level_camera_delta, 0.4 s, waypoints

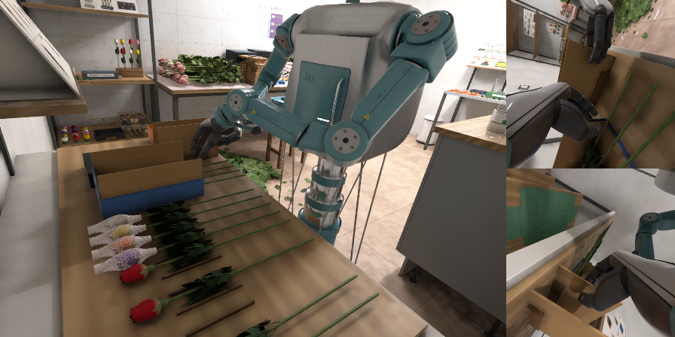R -110 339 915, -81 26 -52, 55 5 -84, 17, tips 16 30 124, 21 63 125, 4 62 125. L -140 335 773, -41 87 -26, 53 0 -85, 16, tips 15 -31 124, 21 -63 125, 4 -63 126. Base. Camera 1219, 3 43 90, 100 -7 0

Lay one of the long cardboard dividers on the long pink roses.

R499501499500500500488t500505500i500492500m500492500 L500500500500500500501t500499500i500501500m500501500 B500501500
